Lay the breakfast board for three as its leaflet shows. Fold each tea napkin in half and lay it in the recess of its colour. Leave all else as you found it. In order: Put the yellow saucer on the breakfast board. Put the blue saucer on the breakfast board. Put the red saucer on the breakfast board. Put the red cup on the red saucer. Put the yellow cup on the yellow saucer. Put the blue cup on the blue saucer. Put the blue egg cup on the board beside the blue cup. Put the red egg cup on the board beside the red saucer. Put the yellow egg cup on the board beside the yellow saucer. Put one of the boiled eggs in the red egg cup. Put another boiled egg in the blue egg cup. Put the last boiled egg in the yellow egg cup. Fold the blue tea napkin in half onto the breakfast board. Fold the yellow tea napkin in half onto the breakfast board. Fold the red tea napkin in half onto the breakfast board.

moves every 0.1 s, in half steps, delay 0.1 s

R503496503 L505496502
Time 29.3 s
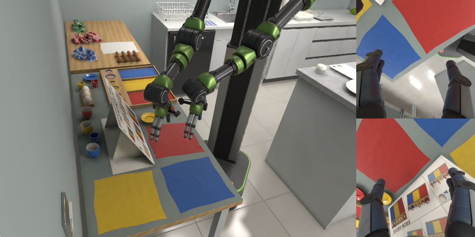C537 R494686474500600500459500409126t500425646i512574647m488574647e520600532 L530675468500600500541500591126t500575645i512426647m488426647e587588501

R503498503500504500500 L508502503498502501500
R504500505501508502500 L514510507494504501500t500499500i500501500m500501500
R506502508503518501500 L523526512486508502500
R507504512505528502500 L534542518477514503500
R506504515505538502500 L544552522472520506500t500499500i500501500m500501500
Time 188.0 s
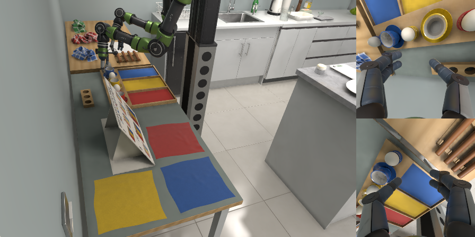C537 R404680681500600500541500591057t500462646i512537647m488536647e495634675 L398680611489594533510534407057t500537646i512464647m488463647e484629581

L497498477511452504500
L495498478511452504500
L497500477511452504500
L497500477511452504500
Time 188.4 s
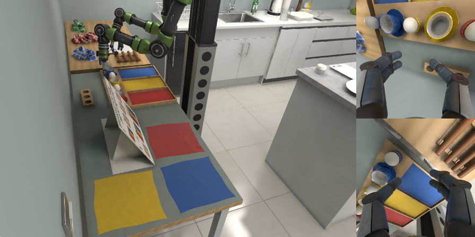C537 R404680681500600500541500591057t500462646i512537647m488536647e495634675 L396680607477591534534540415056t500537646i512464647m488464647e486630579

L498500479511452504500
L498500479511452504500t500499500i500501500m500501500
L498500479508450503500
L497500477508450503500
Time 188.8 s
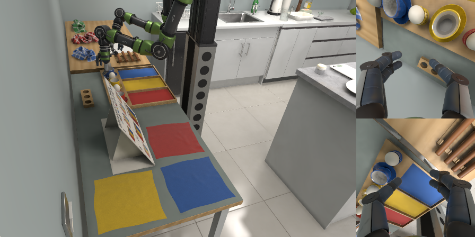C537 R404680681500600500541500591057t500462646i512537647m488536647e495634675 L395680604466589531555546430055t500537646i512464647m488464647e488631578

L497498477506450504500
L497498477507450506500
L499498478506450504500
L499500478506450504500
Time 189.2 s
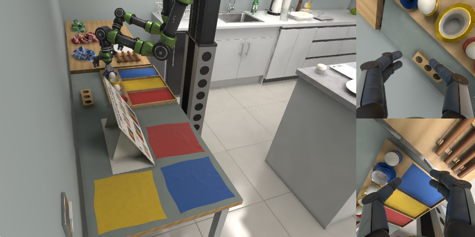C537 R404680681500600500541500591057t500462646i512537647m488536647e495634675 L394680600456587523571549450055t500537646i512464647m488465647e490632577

L500500480505450502500
L498500479505450502500
L498500479505450502500
L498500479505450502500
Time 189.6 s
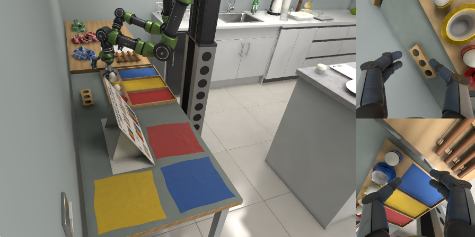C537 R404680681500600500541500591057t500462646i512537647m488536647e495634675 L393680596450586512582551473055t500537646i512464647m488465647e491632576

L499498478504450500500
R504498498500498500500 L499498478504450500500t500499500i500501500m500501500
R504498489499496498500 L500498476504450498500
R504496479500490496500 L500498476504450498500
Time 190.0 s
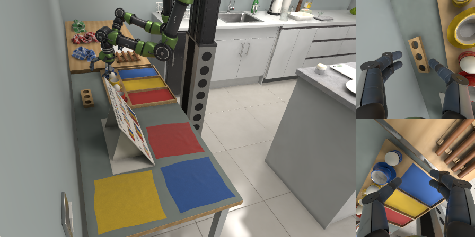C537 R404680680500600500540500591057t500462646i512537647m488536647e495634675 L393680593448586499586552499054t500536646i512465647m488465647e491632576

R507494460499482492500 L500498476503450497500
R508494442499476487500 L501498478503450497500
R511494425498470486500 L503498477505450496500
R512494412500466485500t500501500i500499500 L503498477505450496500
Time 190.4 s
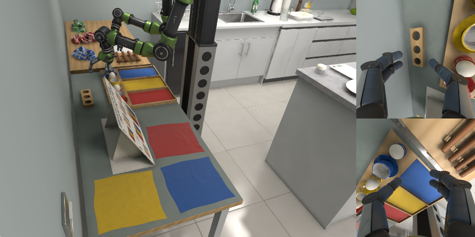C537 R405679672506600500529498596057t500462646i512537647m488536647e492634676 L393680588452587486583550524054t500536646i512465647m488465647e490632576

R517492403500464485500 L503498477507450495500
R523492396500464485500m500499500 L503498477506450493500
R528492392499466487500 L504496474508450492500
R529492390499468492500t500501500i500499500 L504494474508452492500
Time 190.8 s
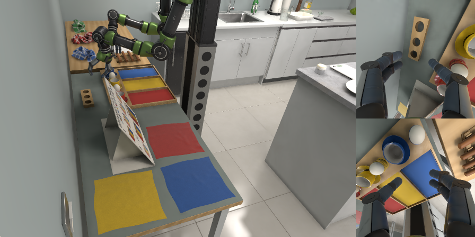C537 R408678656514599503509496599056t500463646i512536647m488536647e488635678 L393680584460589477574546549054t500536646i512465647m488465647e487631576

R533494390499472494500 L505494476509452492500
R536492391499476498500t500501500m500499500 L505494476509452492500t500499500i500501500m500501500
R537494395498480501500 L505494476511452491500
R539494398497484503500 L505492476511452491500
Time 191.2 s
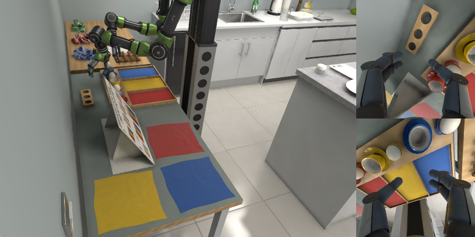C537 R414677638515599506494495600055t500464646i512536647m488535647e485635678 L394679580472592472560539570053t500535646i512465647m488466647e485630575

R540496400495488504500 L504492474514452492500
R542498399496490506500t500501500i500499500m500499500 L506492473514452492500
R542498399494490507500 L505494472514454492500
R543496397495490509500 L506492473517454493500
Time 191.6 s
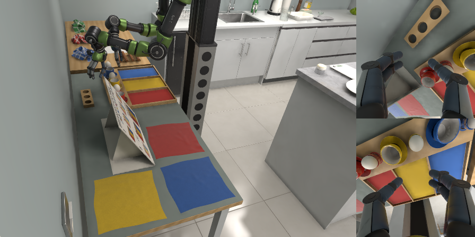C537 R419677624513599506488496599054t500464646i512535647m488535647e485635679 L395679577483595473543532585052t500535646i512466647m488466647e483630573

R541496398495492509500 L506492473517454493500
R541496398495492509500t500501500i500499500m500499500 L506492473519454494500
R541496398493492509500 L506492473519454494500
R542494395493492509500 L506492473520454496500
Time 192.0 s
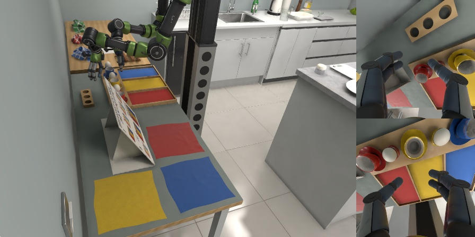C537 R425677607508600505483497598053t500465646i512535647m488534647e483635678 L395678572493598479520522596052t500535646i512466647m488466647e482629571

R542494395494490507500i500499500 L506492473521454498500
R542494395494490507500t500501500m500499500 L508490473519454498500t500498500i500501500m500501500
R542494399494488507500 L508490473520454500500t500499500
R540496405496490506500 L509490475520456500500
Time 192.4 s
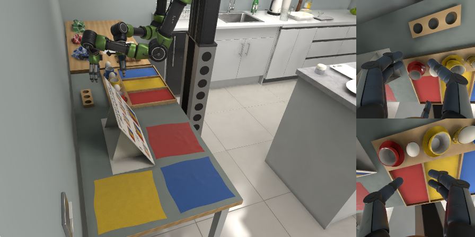C537 R432676587502600502477499597051t500466646i512534647m488534647e478634672 L396676567500600491491509599051t500534646i512466647m488466647e483630567

R533496425495492504500 L508492479518464501500
R525496446497494503500 L507494486513472501500
R513496470 L505496491507484501500
hold
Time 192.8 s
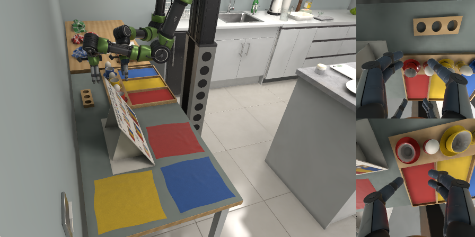C537 R437675576500600501473499596051t500466646i512534647m488533647e476634666 L397675564500600500474500596050t500534646i512466647m488467647e486630566

hold
hold
hold
hold
hold
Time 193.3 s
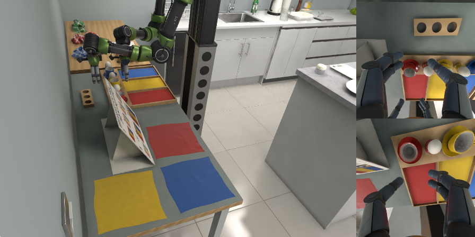C537 R437675576500600500473500596051t500466646i512534647m488533647e476634666 L397675564500600500473500596050t500534646i512466647m488467647e486630566

L502500504
hold
hold
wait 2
B497500501
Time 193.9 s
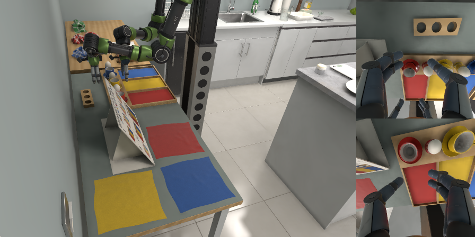C537 R437675576500600500473500596051t500466646i512534647m488533647e476634666 L397675565500600500473500596050t500534646i512466647m488467647e486630566

B488500502
B474499505
B460499508
B449498511
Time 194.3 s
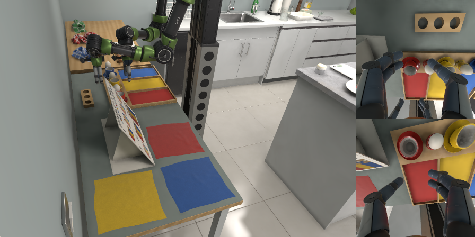C537 R445676577501600501471500596051t500466646i512534647m488533647e485634669 L406676565501600500472500596050t500534646i512466647m488467647e496631568

B441498512
B436498513
R496500502 B434498513
B436498513
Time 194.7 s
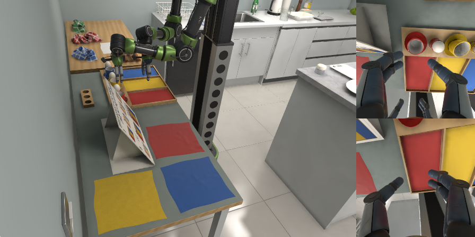C537 R473675584500600500468500595051t500466646i512534647m488533647e508634675 L435675570500600500468500595050t500534646i512466647m488467647e523631575

B442498512
B450498511
B460499509
B473499506
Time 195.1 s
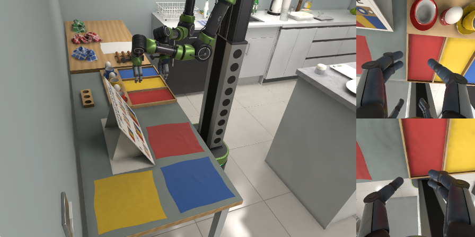C537 R495675589500600500465500594051t500466646i512534647m488533647e526634681 L457675574500600500465500594050t500534646i512466647m488467647e544630582

B487500502
B497502500
B501508500
B501514500
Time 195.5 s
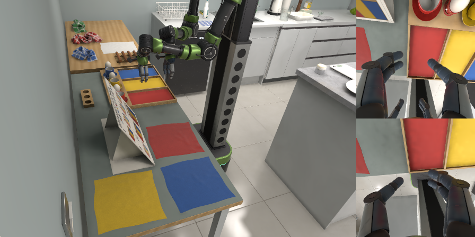C537 R498675589500600500465500593051t500466646i512534647m488533647e530634681 L460675574500600500465500594050t500534646i512466647m488467647e548630582

B500520500
B499527500
B499533500
R506500498500500500500 B500539500
